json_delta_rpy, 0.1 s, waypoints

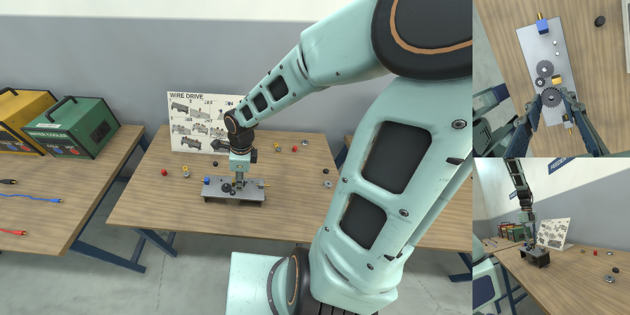R 344 164 146, 0 0 -100, 100 1 0, 40. Base. Camera -3 143 692, 64 6 -76, 10 -100 0

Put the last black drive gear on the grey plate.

{"arm": {"position": {"x": -0.4, "y": 0.1, "z": -4.0}, "rotation": {"roll": -0.2, "pitch": -0.1, "yaw": 0.0}, "grip": 0.22}, "base": {"forward": 0.5, "left": 0.0, "turn_left": 0.0}}
